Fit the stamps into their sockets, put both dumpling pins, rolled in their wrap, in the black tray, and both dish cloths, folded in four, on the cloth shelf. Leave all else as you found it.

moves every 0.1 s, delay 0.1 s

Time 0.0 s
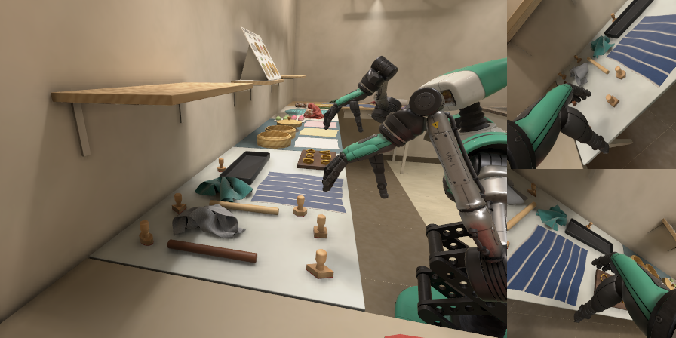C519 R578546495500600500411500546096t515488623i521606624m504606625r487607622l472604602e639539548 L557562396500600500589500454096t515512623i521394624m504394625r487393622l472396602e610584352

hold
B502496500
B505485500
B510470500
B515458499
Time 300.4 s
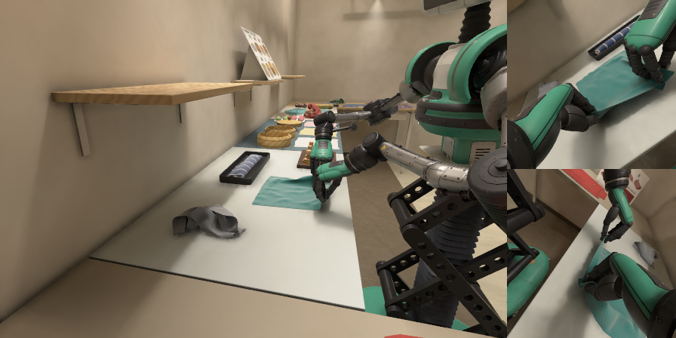C519 R565591486506600498472500404000t514541624i523552626m503550626r487547622l473549610e634543559 L554589446494598520591514462000t515461625i520450625m504452626r487453622l472452609e594539342

R503502498501500501500 L502502499
R505503498501499502500 L502503499
R506505498501498502500 L503504498499500500500
R507506498500498502500 L504506498
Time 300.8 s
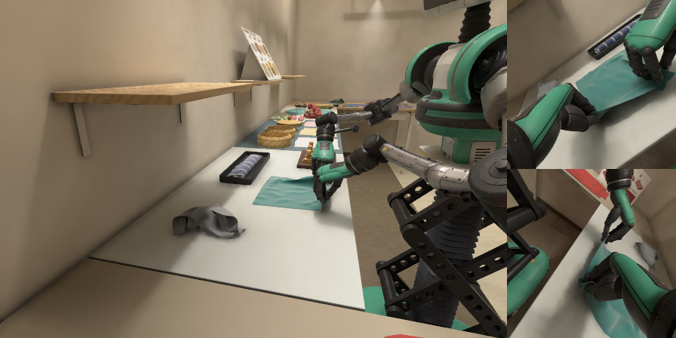C519 R567592485505600499472500404000t514541624i523552626m503550626r487547622l473549610e635543560 L554590446494598520591514462000t515461625i520450625m504452626r487453622l472452609e594540342

R506506496500499502500 L505506498499500499500
R504506493501499502500 L505505498499500499500
R502504491501499502500 L504503499
R501502489 L503503500499500500500
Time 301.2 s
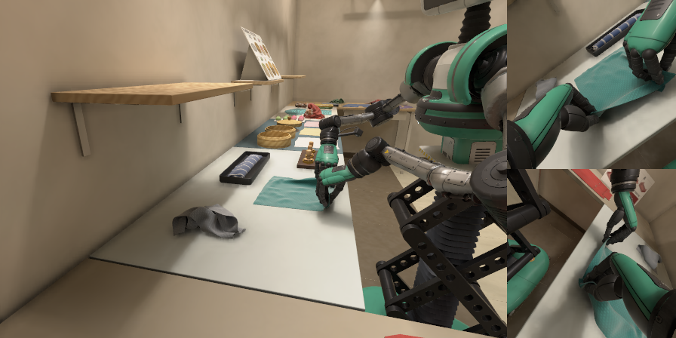C519 R569595483502600500474500403000t514541624i523552626m503550625r487547622l473549610e636544559 L557592445495598519591512461000t515461625i520450625m504452626r487453622l472452609e595540342

R501501488 L502503500
R500500487 L502503499499500499500
R500500487500500501500 L503502499499500499500
R500501488 L502502500
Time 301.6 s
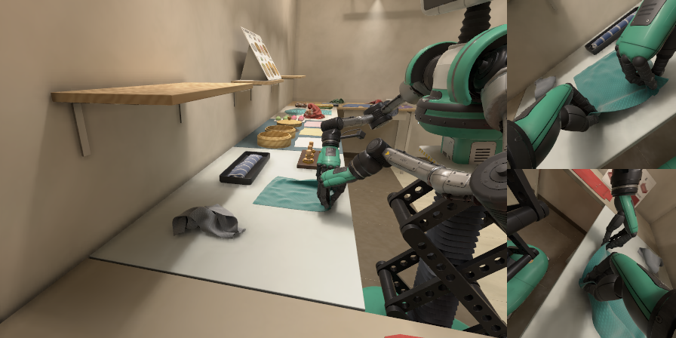C519 R569595478501600500474500403000t514541624i523552626m503550625r487547622l473549610e635546557 L557594445495598517592511461000t515461625i520450625m504452626r487453622l472452609e595541342

R501502489 L502502500499500500500
R501503493 L502501500
R502504496499500501500
R502505499
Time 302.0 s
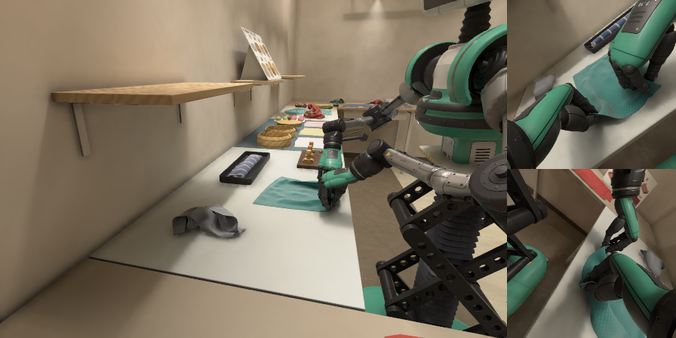C519 R569596474500600500474500403000t514541624i523552626m503550625r487547622l473549610e633548555 L558594445495599516592511461000t515461625i520450625m504452626r487453622l472452609e596541343

L500500500
R501504501
L500500500
hold
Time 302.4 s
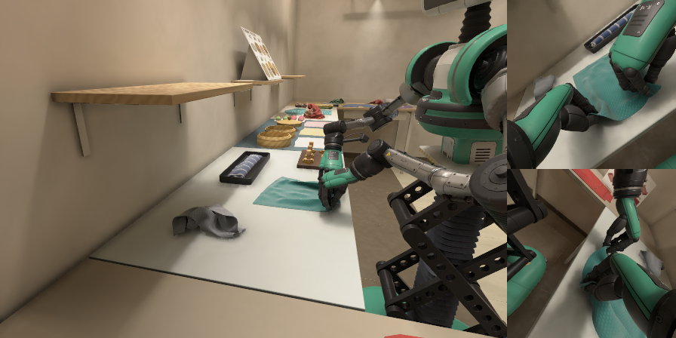C519 R569597474499600499475499403000t514541624i523552626m503551626r487547622l473549610e634548555 L558594445495599516592511461000t515461625i520450625m504452626r487453622l472452609e596541343

hold
R501502502t503515494i497490496m501497498r500503501l499503500
R502502504t501497499i499507500m501512500r499512502l497511502
R502502506t501476501i499525501m500530502r499530502l498531501
R502501508t501468501i499527500m501532500r498537500l500532500
R503500511t501470500i498524498m501526498r501526498l502524498
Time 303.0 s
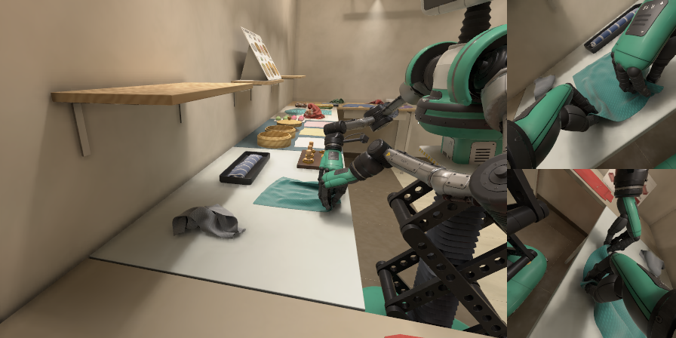C519 R570598475499600499475499403008t515537624i522559626m503562626r486559624l470561612e635548556 L558594445495599516592511461000t515461625i520450625m504452626r487453622l472452609e596541343

R504501513t500485499i497521496m502516496r501511498l502511498
R503500515i498516496m500504499l501505499
R503499516t500499500i500505500m500499501l501502499
R505499516i501497501m499495501
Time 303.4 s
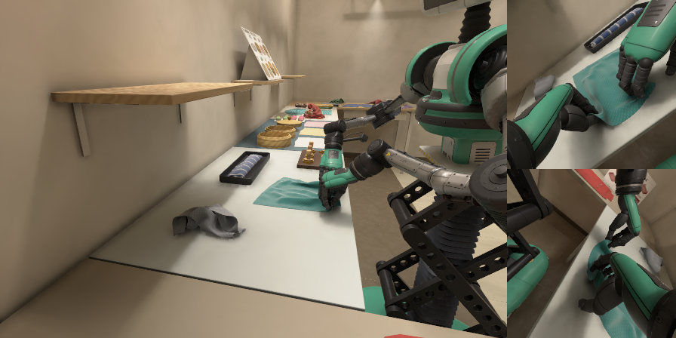C519 R571598480499600499475499403065t515509624i520589624m505589624r487585622l472586610e638545559 L558594445495599516592511461000t515461625i520450625m504452626r487453622l472452609e596541343

R506500516i501493502
R505501516
R503500516
R502500513
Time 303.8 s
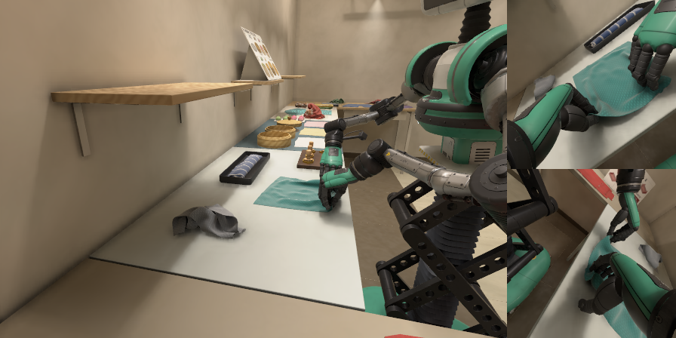C519 R573598487499600499475499403061t515509624i521585625m504584625r487585622l473587609e643542562 L558594445495599516592511461000t515461625i520450625m504452626r487453622l472452609e596541343

R502500509
R501500507
R501499505
hold
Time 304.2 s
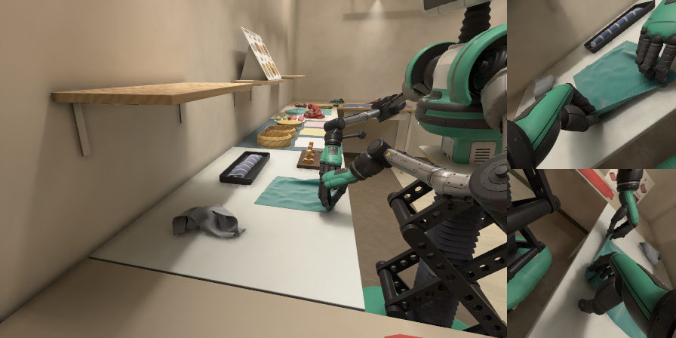C519 R574598492499600499475499403061t515509624i521585625m504584625r487585622l473587609e645540564 L558594445495599516592511461000t515461625i520450625m504452626r487453622l472452609e596541343

hold
hold
R500498500
R500496501
R500492502
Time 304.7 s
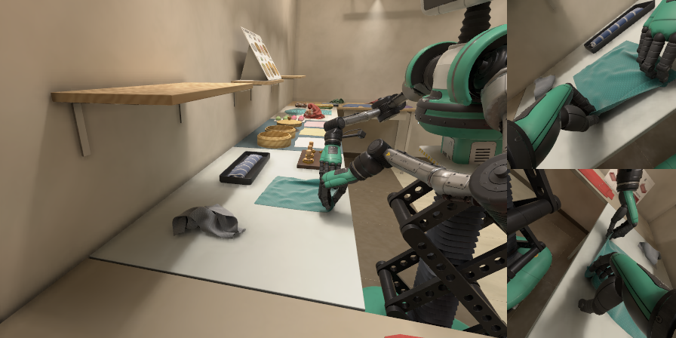C519 R574597493500600499475499403061t515509624i521585625m504584625r487585622l473587609e645539565 L558594445495599516592511461000t515461625i520450625m504452626r487453622l472452609e596541343

R501488503
R501484503
R500482503
R499483504
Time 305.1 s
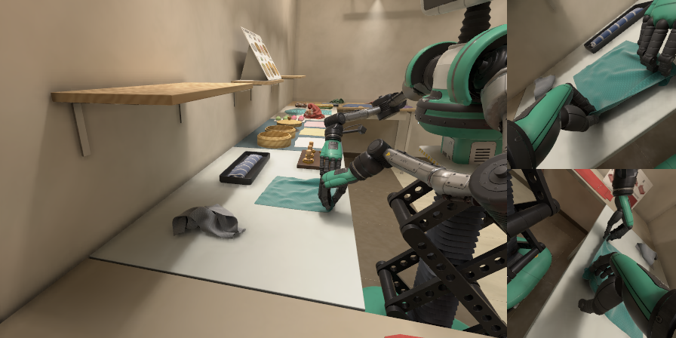C519 R574592494499600499474499403061t515509624i521585625m504584625r487585622l473587609e646537566 L558594445495599516592511461000t515461625i520450625m504452626r487453622l472452609e596541343

R499485503
R500490502
R500494501
hold
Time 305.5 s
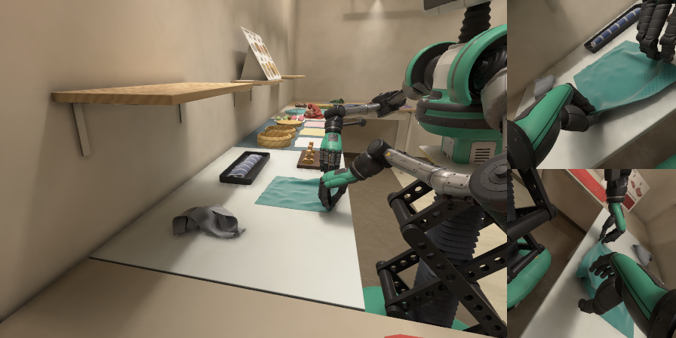C519 R574586495499600500474499403061t515509624i521585625m504584625r487585622l473587609e646535567 L558594445495599516592511461000t515461625i520450625m504452626r487453622l472452609e596541343

hold
R500499500
hold
Ll500499500
Lt502486494i501504498m500497499r499492501l498493501
Lt500508499i502484502m499482501r499479502l497481502
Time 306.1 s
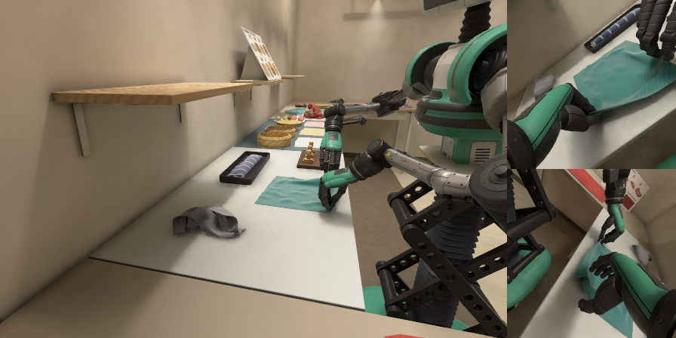C519 R574585495500600499474499403061t515509624i521585625m504584625r487585622l473587609e646535567 L558594445495599516592511461000t515461625i520450625m504452626r487453622l472451609e596541343

L500500499t500524499i501474501m500471501r499470501l500469500
Lt500528500i500470499m500472500r501473500
Lt500521500i500480498r502485498
Lt500508500r501494498l502493499
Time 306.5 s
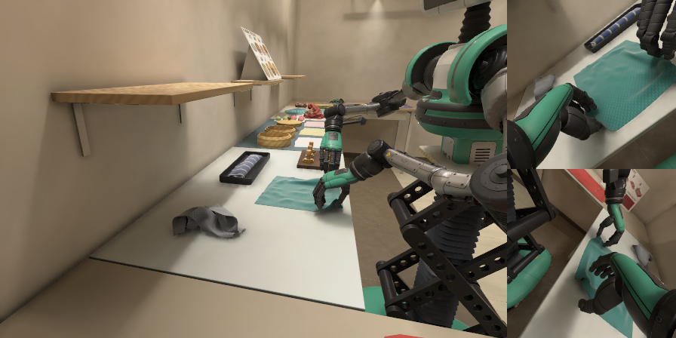C519 R574585495500600499475499403061t515509624i521585625m504584625r487585622l473587609e646535567 L558595445495599516592511461037t515479625i521428627m504426626r486425623l471423611e596541342

hold
hold
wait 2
L500499500
L501498499
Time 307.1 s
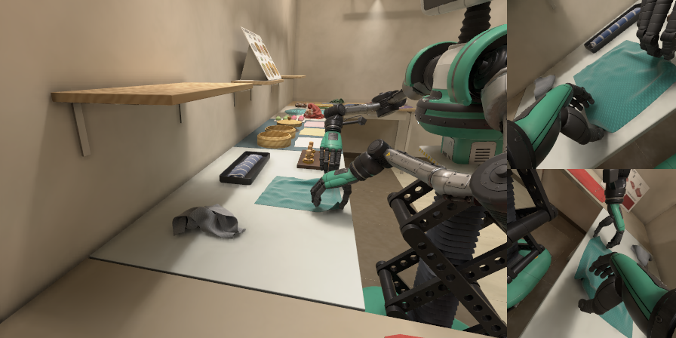C519 R574585495500600499475499403061t515509624i521585625m504584625r487585622l473587609e646535567 L558595445495599516592511461053t515487625i521419625m504419625r487419621l473416610e596541342

L501498498
hold
hold
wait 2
R500499500500501500500t500501500i500499500r500497500l500497500 L500498499
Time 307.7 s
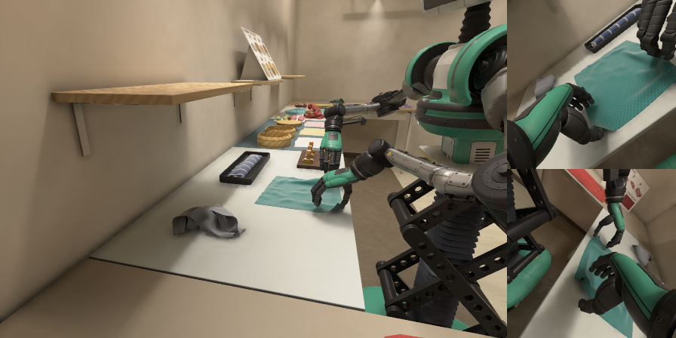C519 R574585495500600499475499403061t515509624i521585625m504584625r487585622l473587609e646535567 L559594444495599516592511461053t515487625i521419625m504419625r487419621l473416610e596541342

R500499501500503500500t500507500i500496500m500499500 L500497499
R499498502500506500500t500503500i500498500m500498500 L500495499499500500500
R498497504500508500500t500504500i500497500l500499500 L500492499
R497497506500511500500t500511499i500494500m500496500 L499489498498500499500e494494500
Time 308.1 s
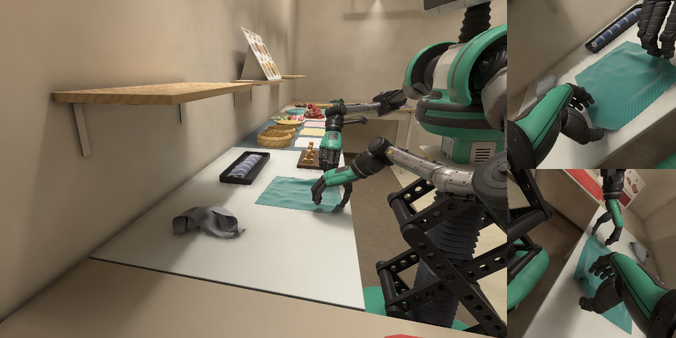C519 R574585496500600499468499405055t515513624i521582625m504583625r487582622l473584609e646534568 L559592444496599515592510461053t515487625i521419625m504419625r487419621l473416610e596540342

R497496507500514500500t500501500i500499500m501500500 L499487498e493493500
R497496508500515500500t500498500m500499500 L498486497498501500500
R497496508500515500500 L498486497497501500500
R496496507500515500500 L497487498
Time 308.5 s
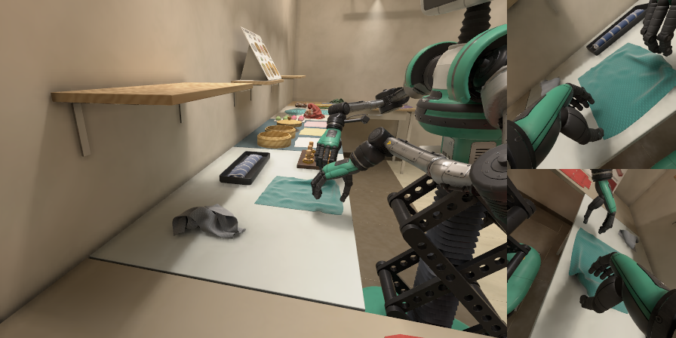C519 R572583499500600499450499414051t515515624i521580625m504581625r487582622l473583609e650531569 L558587443496599513591509460053t515487625i521419625m504419625r487419621l473416610e593538341

R495496505500516500500 L496489499498500499500
R494497504500516500500 L495493500498500499500
R494498503500516500500 L494496502498500500500
R493499502500516500500 L492497504498500500500
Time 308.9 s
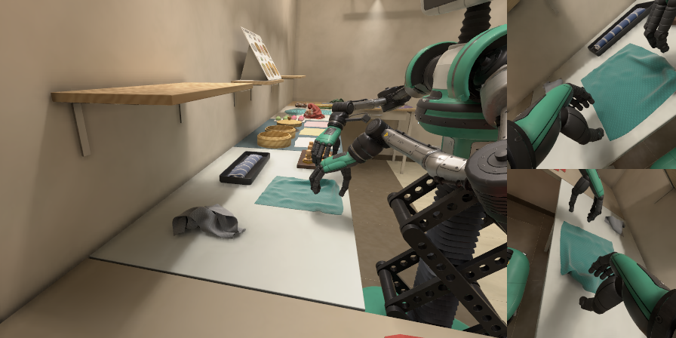C519 R570582501500600499430500428052t515513624i521581625m504581625r487582622l473583609e652530570 L556583442497600510591506460053t515487625i521419625m504419625r487419621l473416610e591537342

R493500502500515500500 L491498505498500500500
R492500502500515500500 L489499504498500500500
R492501501501516500500 L489500505
R492501501501516501500 L490501504499500500500
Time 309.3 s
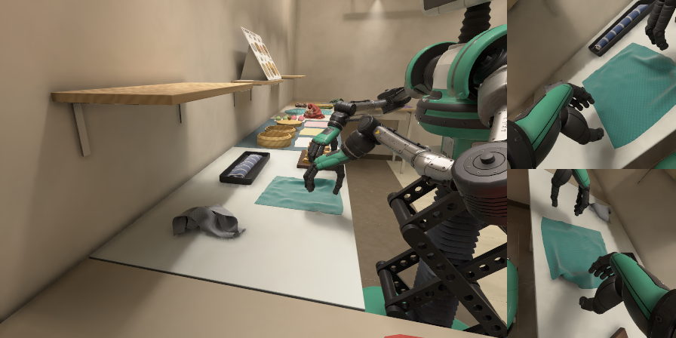C519 R567582502500600499415500447052t515513624i521581625m504581625r487582622l473583609e652531569 L552582444497600507591505460053t515487625i521419625m504419625r487419621l473416610e589539345

R492500502500515501500 L490501504498500500500
R491500502500515500500e494508496 L490501504
R491501501500516500500 L490501505499500499500
R491502500500516500500 L489501505499500499500
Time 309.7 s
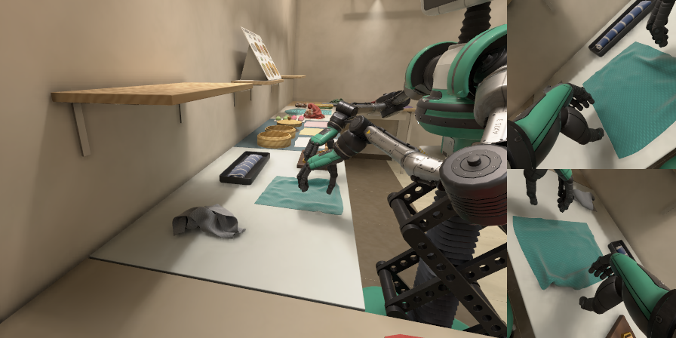C519 R563582503499600500405499468052t515513624i521581625m504581625r487582622l473583609e650535567 L547583446498600504591504460053t515487625i521419625m504419625r487419621l473416610e586540348

R491503499501516500500 L489501505498500500500
R491503499501515500500 L489502504
R492502498500515500500 L489503505499500500500
R492503498500516500500 L488504505
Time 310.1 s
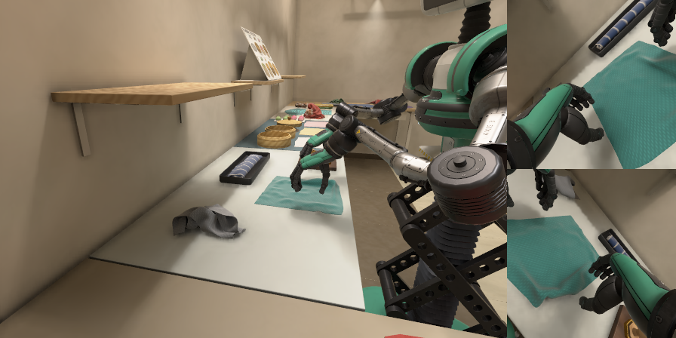C519 R559584502500600500400500492052t515513624i521581625m504581625r487582622l473583609e647542563 L542584448499600502591502460053t515487625i521419625m504419625r487419621l473416610e584542352

R492504498500516500500 L489504506499500500500
R492504497501515500500 L489504506
R492504498501514500500 L489504505499500500500
R492504498500512500500 L491503504
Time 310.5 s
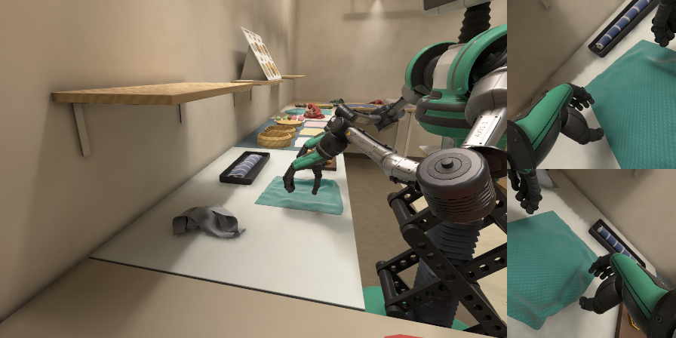C519 R555585501500600500401500515052t515513624i521581625m504581625r487582622l473583609e642549557 L537586450499600501591501459053t515487625i521419625m504419625r487419621l473416610e582544356

R493503498500509500500 L494502504499500500500
R496502498501506500500 L496501503
R498501499501504500500 L497501502
R499501499500502500500
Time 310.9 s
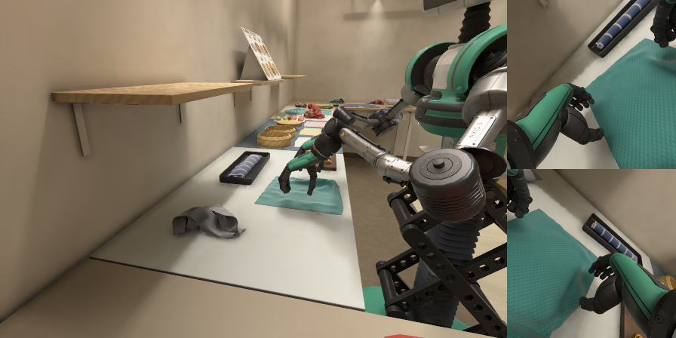C519 R553587501500600500404500528052t515513624i521581625m504581625r487582622l473583609e638553553 L535587452499600499591500459053t515487625i521419625m504419625r487419621l473416610e580545359

hold
R501500500
hold
hold
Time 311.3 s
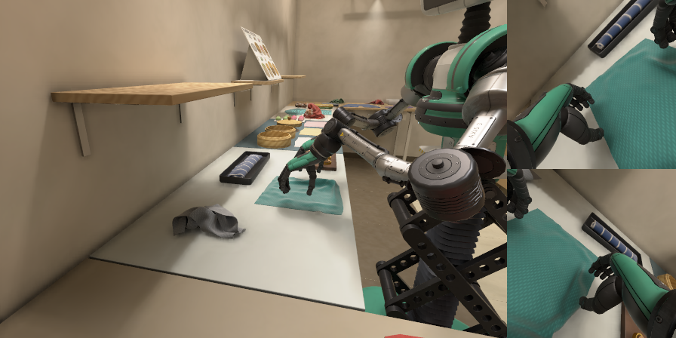C519 R553587500500600500404500529052t515513624i521581625m504581625r487582622l473583609e638553552 L535587452499600500591501459053t515487625i521419625m504419625r487419621l473416610e580545359

R500501500 L501501500
R500502501 L501502500500499500500
R500504500 L500504500
R500506500 L500505499
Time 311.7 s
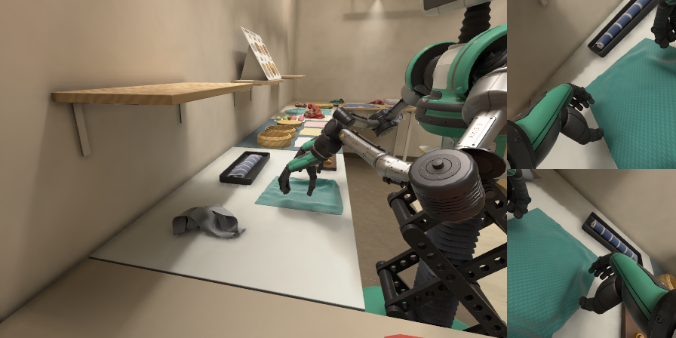C519 R553587501500600500404500529052t515513624i521581625m504581625r487582622l473583609e638553552 L535588452499600500592501460053t515487625i521419625m504419625r487419621l473416610e580545359

R500508499 L501508499500499500500e500499499
R500509500500501500500 L502510499
R499510500 L501510499500498500500
R499512500 L500511499
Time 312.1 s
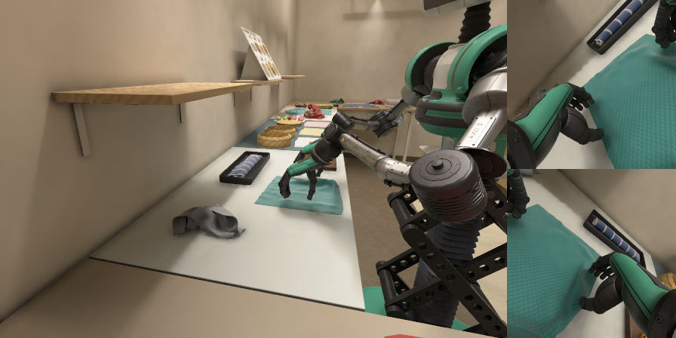C519 R553591501500600500404500530052t515513624i521581625m504581625r487582622l473583609e639554551 L535591451499600499592501461053t515487625i521419625m504419625r487419621l473416610e581545359

R500512499 L500512500500499500500
R500511499500501501500 L500511500
R499509500e500500500 L499509500
R499507501500500500500 L499507500
